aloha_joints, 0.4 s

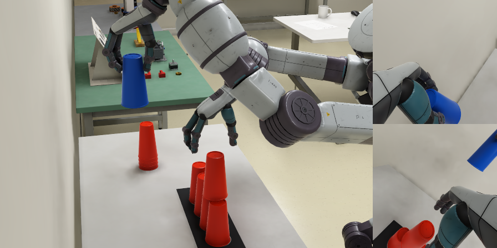R joints 134 8 -78 98 -115 87 -113, 695 255 307, 1 1 -100, 92 39 1, 102, tips 21 -4 154, 30 118 155, 6 118 155. L joints 138 33 -48 63 63 -101 13, 908 302 558, 0 0 -100, -99 14 0, 51, tips 21 -20 153, 30 -91 154, 6 -91 154. Torso joints 272. Base. Camera 657 1653 964, 7 -92 -39, -100 -7 -2
[2.411, 0.572, -0.846, 1.092, 1.098, -1.762, 0.229, 0.43, 0.021, -0.020, 0.153, 0.030, -0.091, 0.154, 0.006, -0.091, 0.154, 2.344, 0.142, -1.360, 1.716, -2.010, 1.515, -1.980, 0.86, 0.021, -0.004, 0.154, 0.030, 0.118, 0.155, 0.006, 0.118, 0.155, 0.272, 0.000, 0.000, 0.000]

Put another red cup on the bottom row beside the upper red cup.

[2.411, 0.572, -0.846, 1.093, 1.098, -1.762, 0.229, 0.30, 0.021, -0.026, 0.153, 0.030, -0.089, 0.154, 0.006, -0.089, 0.154, 2.337, 0.266, -1.356, 1.710, -1.999, 1.503, -2.042, 0.86, 0.021, -0.003, 0.154, 0.030, 0.119, 0.155, 0.005, 0.119, 0.155, 0.272, 0.000, 0.000, 0.000]
